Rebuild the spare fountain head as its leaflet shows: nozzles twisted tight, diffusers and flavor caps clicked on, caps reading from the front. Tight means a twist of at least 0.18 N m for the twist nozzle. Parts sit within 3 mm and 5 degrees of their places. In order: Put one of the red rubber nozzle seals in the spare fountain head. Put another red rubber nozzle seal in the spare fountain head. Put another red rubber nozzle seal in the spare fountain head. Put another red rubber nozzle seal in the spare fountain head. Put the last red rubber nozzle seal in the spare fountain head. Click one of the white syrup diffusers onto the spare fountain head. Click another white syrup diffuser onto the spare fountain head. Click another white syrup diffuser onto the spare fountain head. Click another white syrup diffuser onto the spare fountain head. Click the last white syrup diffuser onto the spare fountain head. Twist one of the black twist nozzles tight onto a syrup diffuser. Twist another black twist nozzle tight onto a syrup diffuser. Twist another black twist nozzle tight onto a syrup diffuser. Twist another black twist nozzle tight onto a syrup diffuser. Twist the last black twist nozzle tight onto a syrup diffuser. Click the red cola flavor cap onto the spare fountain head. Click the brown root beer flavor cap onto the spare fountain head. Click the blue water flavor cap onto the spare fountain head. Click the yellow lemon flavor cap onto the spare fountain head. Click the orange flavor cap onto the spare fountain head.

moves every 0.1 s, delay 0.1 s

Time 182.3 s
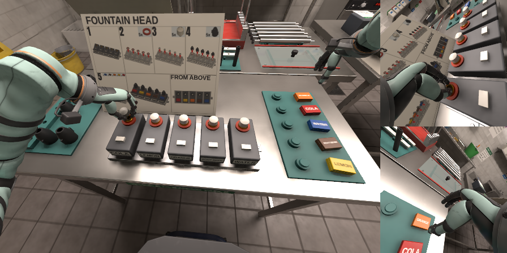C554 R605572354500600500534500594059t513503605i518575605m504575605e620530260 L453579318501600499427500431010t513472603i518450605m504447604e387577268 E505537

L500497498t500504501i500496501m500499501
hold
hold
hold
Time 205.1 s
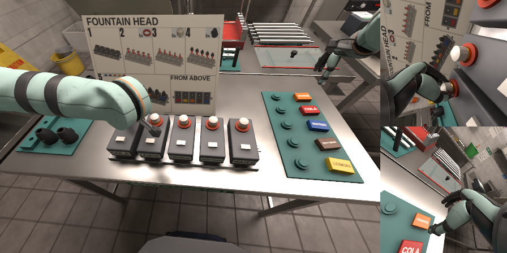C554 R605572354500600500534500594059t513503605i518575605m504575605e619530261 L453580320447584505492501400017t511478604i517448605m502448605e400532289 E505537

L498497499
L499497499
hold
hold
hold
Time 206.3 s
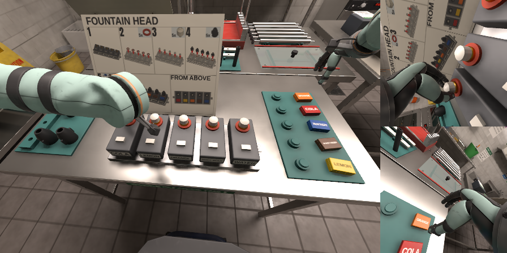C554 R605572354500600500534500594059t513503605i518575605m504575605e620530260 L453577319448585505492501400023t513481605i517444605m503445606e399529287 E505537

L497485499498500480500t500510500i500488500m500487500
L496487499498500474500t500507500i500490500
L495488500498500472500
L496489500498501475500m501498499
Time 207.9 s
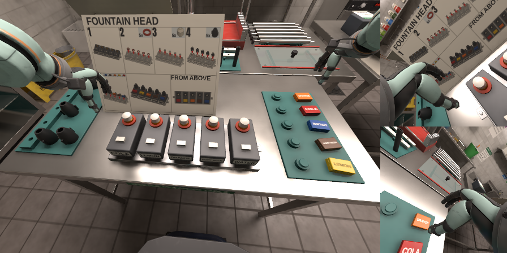C554 R605572354500600500534500594059t513503605i518575605m504575605e620530261 L432568326501600500498500400062t512498605i518423606m504423605e374528254 E505537

L447505515501494501500
L448505515501494501500
L449506515500494500500
L449507515500495500500
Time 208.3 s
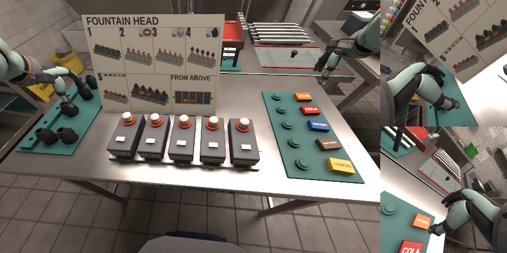C554 R605572354500600500534500594059t513503605i518575605m504575605e620530261 L409571333501600500507500400063t512499605i518423606m504423605e372525245 E505537

L452509514501495501500
L458511512501496501500
L471512509
L484511505500499501500
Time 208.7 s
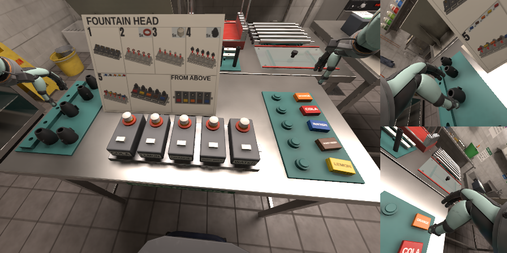C554 R605572354500600500534500594059t513503605i518575605m504575605e620530261 L391577339501600500512500401063t512499605i518423606m504423605e372525244 E505537

L494508501
L499506499
L501503499
L501501499
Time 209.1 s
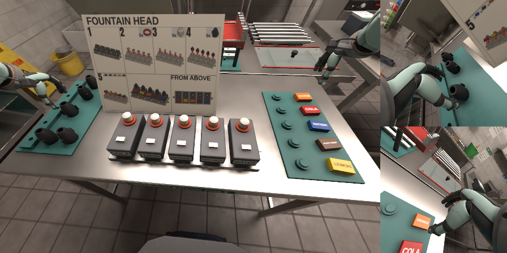C554 R605572354500600500534500594059t513503605i518575605m504575605e620530261 L389580339500600500512500401063t512499605i518423606m504423605e372526245 E505537

hold
hold
hold
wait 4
L500508498
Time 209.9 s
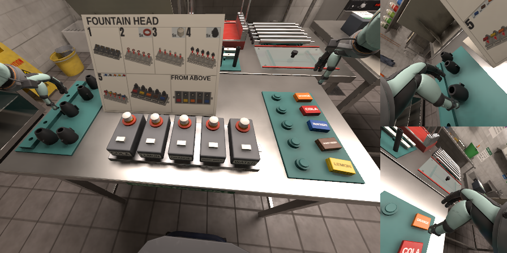C554 R605572354500600500534500594059t513503605i518575605m504575605e620530261 L389580339500600500512500401063t512499605i518423606m504423605e372526245 E505537

L500519498
L500522498
L500520498
L501514499
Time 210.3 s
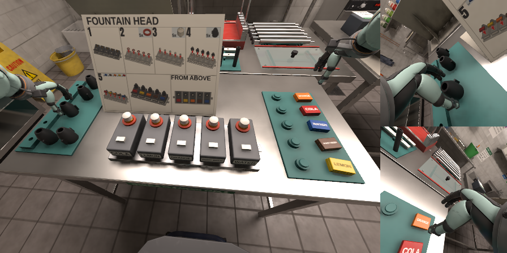C554 R605572354500600500534500594059t513503605i518575605m504575605e620530261 L389590339500600500512500401063t512499605i518423606m504423605e371528246 E505537

L501508499
hold
hold
hold
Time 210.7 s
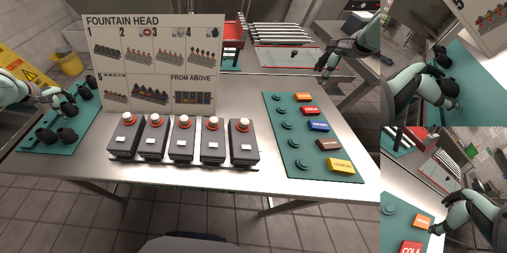C554 R605572354500600500534500594059t513503605i518575605m504575605e620530261 L389592339500600500512500401063t512499605i518423606m504423605e371529246 E505537

L500499499t500495500i500505500m500506500
L500500499t500489500i500510500m500511500
Lt500489500i500511500m500512500
Lt500489500i500511500m500512500
Lt500490500i500505500m500505500
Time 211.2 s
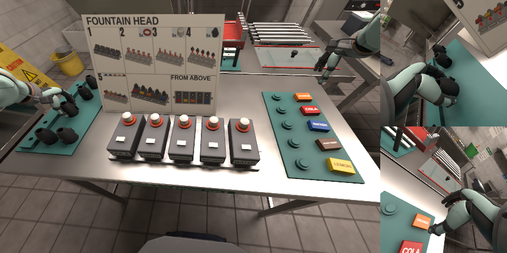C554 R605572354500600500534500594059t513503605i518575605m504575605e620530260 L389592339500600500512500401041t512488605i518434606m504435605e371530246 E505537

Lt500497500i500506500m500505500
Lt500502500i500502500m500501500
L500496499t501489498i500510498m500505499
L500487499t502473492i499517495m500509497
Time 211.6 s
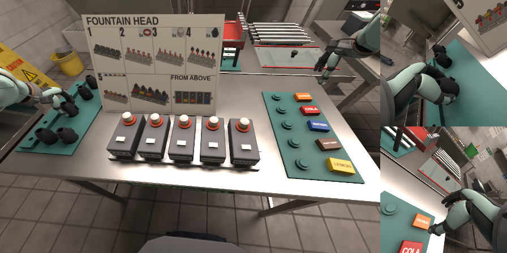C554 R605572354500600500534500594059t513503605i518575605m504575605e620530261 L389592339500600500512500401035t512486605i518439606m504438605e371529246 E505537

L501475499t504462486i499523492m500512496
L502461499t503467488i499520493m500510496
L505452498t503472491i500520494m501511497
L517454495500499500500t503475492i500518495m501510497
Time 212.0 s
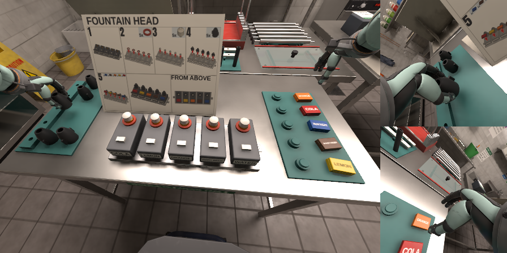C554 R605572354500600500534500594059t513503605i518575605m504575605e620530260 L390577339500600500512500401031t512483604i518439605m503440605e372525244 E505537

L531462493t502477494i499517496m501509498
L542474492500499500500t502479494i499515496m500508498
L549486491500498499500t502481495i499513497m500507498
L552493490500498499500t501485497i499511498m500506499
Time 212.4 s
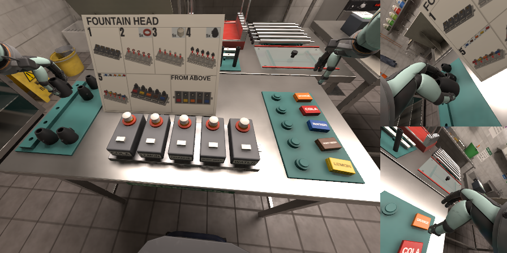C554 R605572354500600500534500594059t513503605i518575605m504575605e620530261 L407566336500600500515500401031t512484604i518439605m503440605e373526248 E505537

L552496490500498500500t501487498i499509498m500505499
L552498489500498500500t501489498
L553499489500498499500t501489498i499508498m500504499
L553499489499498499500t501487498e519509540
